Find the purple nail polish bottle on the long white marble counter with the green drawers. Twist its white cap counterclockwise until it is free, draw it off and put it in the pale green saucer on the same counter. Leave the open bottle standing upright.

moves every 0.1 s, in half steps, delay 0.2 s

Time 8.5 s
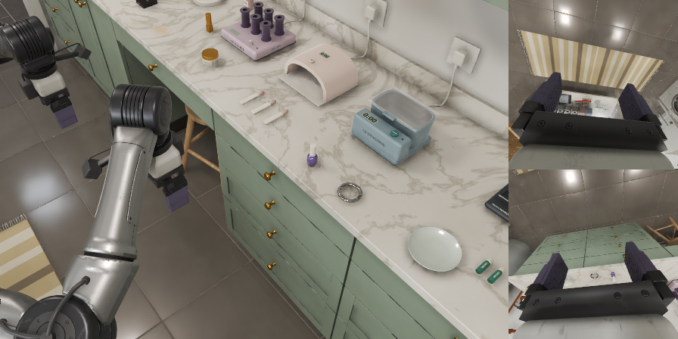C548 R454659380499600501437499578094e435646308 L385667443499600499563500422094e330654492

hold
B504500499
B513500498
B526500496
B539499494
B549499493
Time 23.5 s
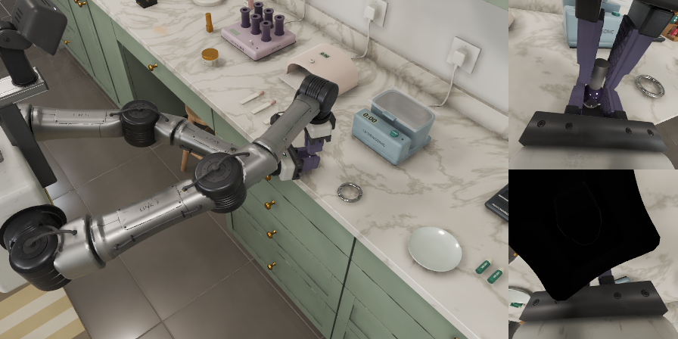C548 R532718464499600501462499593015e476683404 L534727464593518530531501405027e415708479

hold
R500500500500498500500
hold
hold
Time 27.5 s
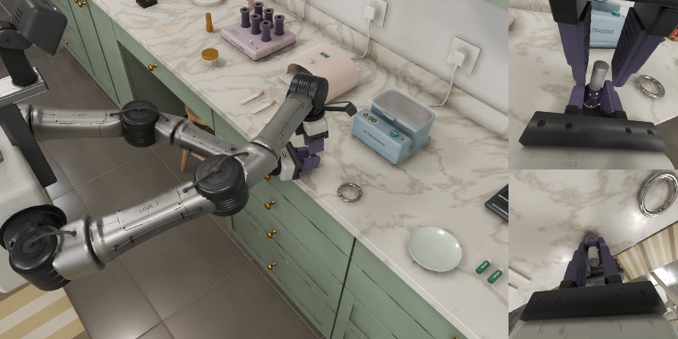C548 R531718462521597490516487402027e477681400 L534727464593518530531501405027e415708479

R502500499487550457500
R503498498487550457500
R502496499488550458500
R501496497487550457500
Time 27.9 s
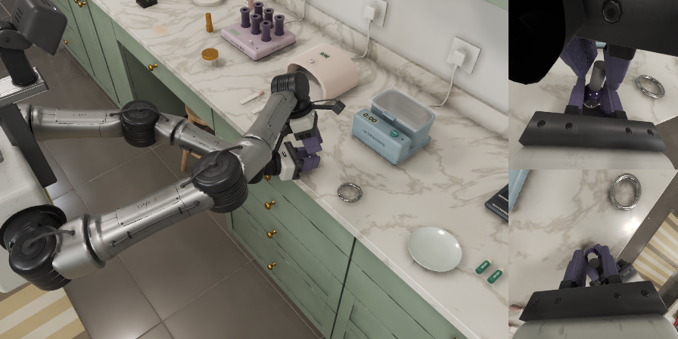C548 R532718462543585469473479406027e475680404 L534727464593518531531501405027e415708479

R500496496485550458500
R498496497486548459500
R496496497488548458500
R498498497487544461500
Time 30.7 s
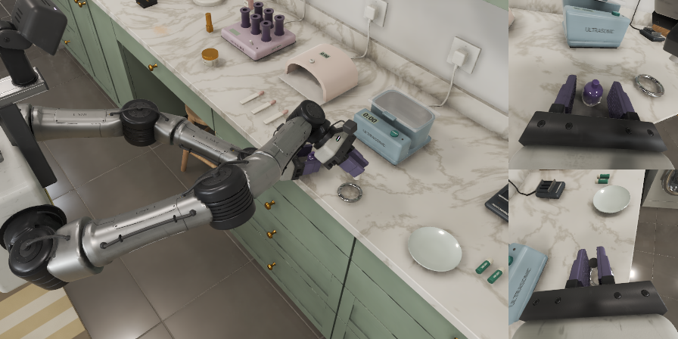C548 R561711430577550459454498411015e481674382 L533727464593518530531501405052e414708481

R571506426502462499500 L434488480e482484565
R571506426500462500500 L426484477
R571506426500462500500 L427482479
R570508424502462499500e499516441 L442484482
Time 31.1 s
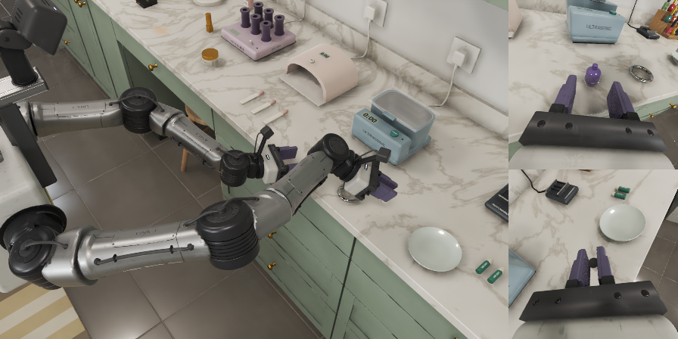C548 R577713414585550482481499402015e483677362 L519725460594518530531501405052e411707494

R567510428502464499500 L466488489
R563512433500470500500 L485494494
R550520447499480498500
R536522462501488497500
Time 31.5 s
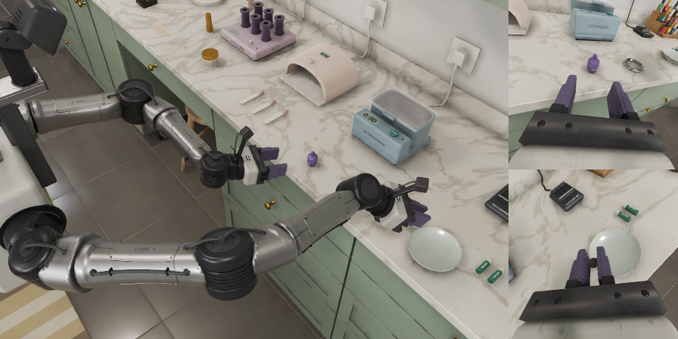C548 R590715400586550503504499400015e482680354 L510723457593518530531500405052e409706499

R521520477
R512514489 L500500500
R505508497
hold
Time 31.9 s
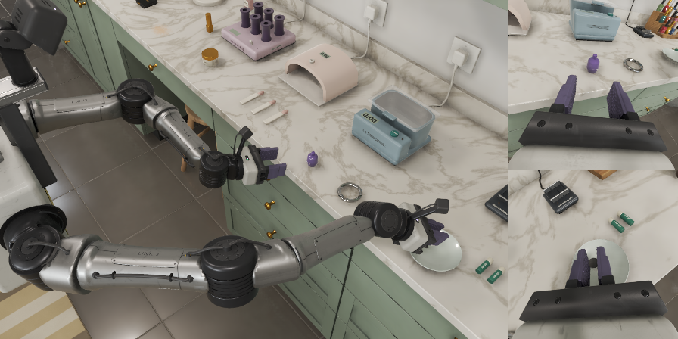C548 R597719392586549510512499401015e483686354 L510723457593518530531501405052e409706499

hold
R500504500
R497510499
R497518499
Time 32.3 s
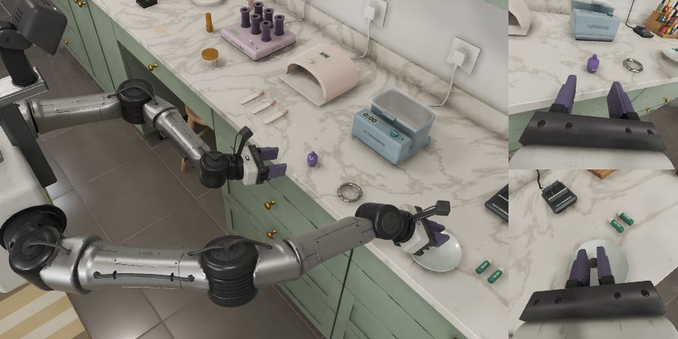C548 R597720392586549510512499401015e483686354 L510723457593518530531501405052e409706499

R496524497
R497522499
R497518499
R499510498
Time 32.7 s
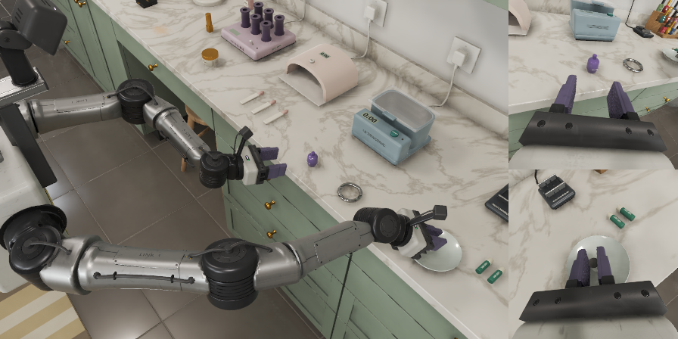C548 R596724392586549510512499401015e483688353 L510723457593518530531501405052e409706499

R499506498
hold
hold
hold
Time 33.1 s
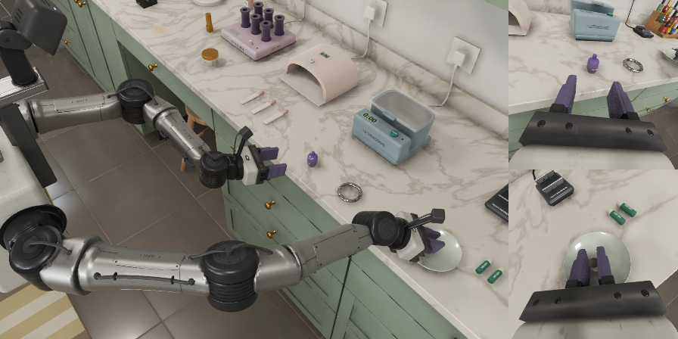C548 R596726392586549510512499401015e483688353 L510723457593518530531501405052e409706499

R500500500498500501519
hold
hold
hold
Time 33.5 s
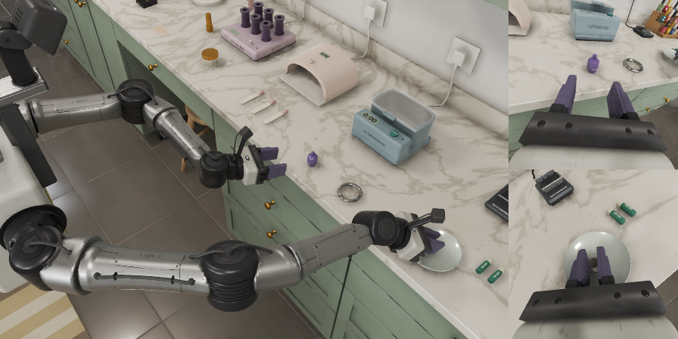C548 R596726392586550509512499401015e483688353 L510723457593518530531501405052e409706499

hold
hold
R499496498
R495490498
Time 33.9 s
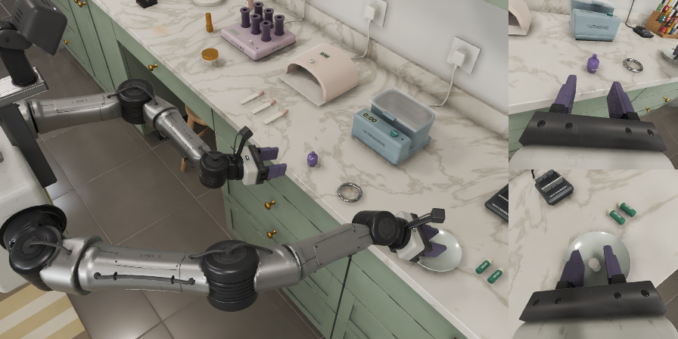C548 R596726392586550509512499401034e483688353 L510723457593518530531501405052e409706499

R487478498
R477464497
R468448495e487462457
R458438494e482458448
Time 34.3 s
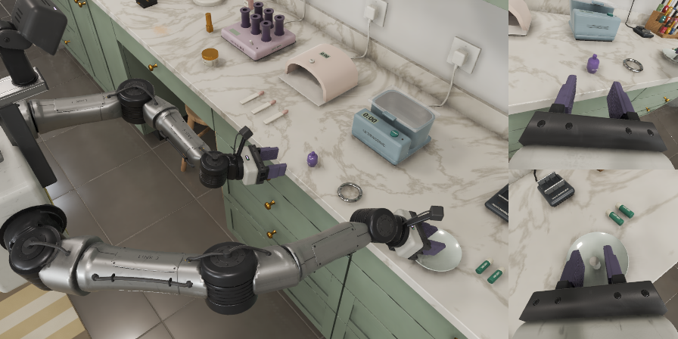C548 R593721391586550509512498401034e482685348 L510723457593518530531501405052e409706499

R450432493e480464445
R449430494e477466446
R456440495
R471458498
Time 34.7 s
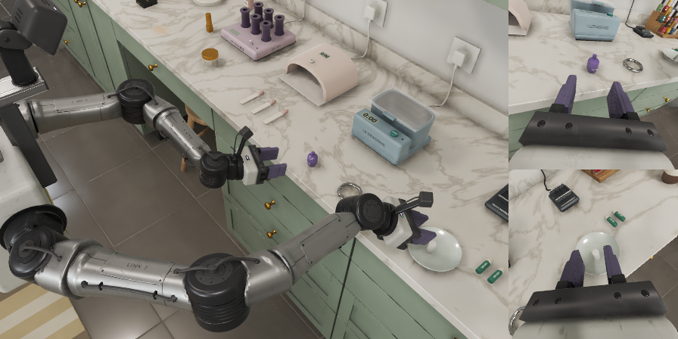C548 R583707390586550509512499401034e478677337 L510723457593518530531501405052e409706499

R486478499
R494490501
hold
hold
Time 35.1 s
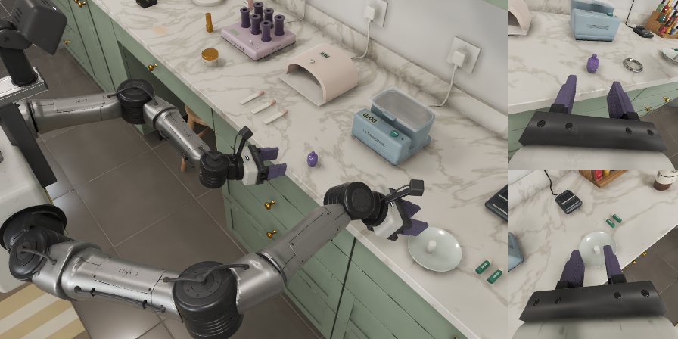C548 R579700390586550509512499401034e476675333 L510723457593518530531501405052e409706499

hold
hold
hold
hold
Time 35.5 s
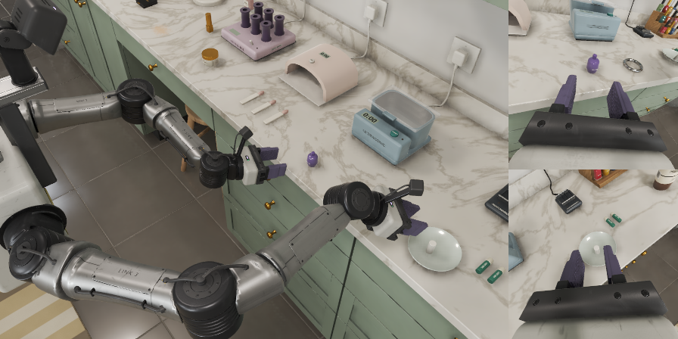C548 R579700389586550509512499401034e476675333 L510723457593518530531501405052e409706499

hold
hold
hold
hold
